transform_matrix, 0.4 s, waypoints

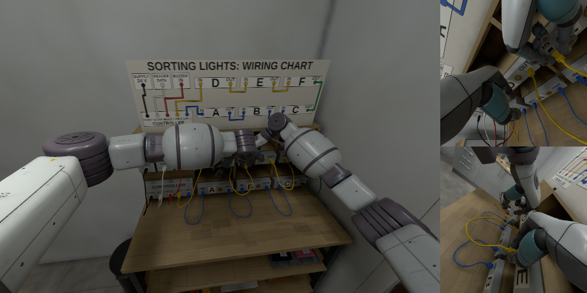R 814 -127 236, 15 6 -99, 0 100 6, 3, tips 21 41 153, 24 73 155, 9 56 79. L 752 19 242, -1 39 -92, -96 -27 -10, 15, tips 22 -33 153, 23 -83 155, 8 -54 93. Base. Head 0 29. Camera 157 0 695, 88 0 -48, 0 -100 0
right matrix: -0.989 0.004 0.146 0.814 0.013 0.998 0.059 -0.127 -0.145 0.060 -0.988 0.236; gripper: 0.003; thumb: 0.021 0.041 0.153; index: 0.024 0.073 0.155; middle: 0.009 0.056 0.079
left matrix: 0.287 -0.958 -0.009 0.752 -0.883 -0.268 0.386 0.019 -0.372 -0.103 -0.922 0.242; gripper: 0.015; thumb: 0.022 -0.033 0.153; index: 0.023 -0.083 0.155; middle: 0.008 -0.054 0.093
base: 0.000 0.000 0.000
head: -0.001 0.501

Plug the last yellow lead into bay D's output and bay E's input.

right matrix: -0.992 0.014 0.129 0.816 0.021 0.998 0.058 -0.126 -0.128 0.060 -0.990 0.237; gripper: 0.000; thumb: 0.023 0.049 0.151; index: 0.025 0.064 0.153
left matrix: 0.287 -0.958 -0.009 0.752 -0.883 -0.268 0.386 0.018 -0.372 -0.103 -0.922 0.242; thumb: 0.021 -0.034 0.153; index: 0.023 -0.084 0.155; middle: 0.008 -0.055 0.092
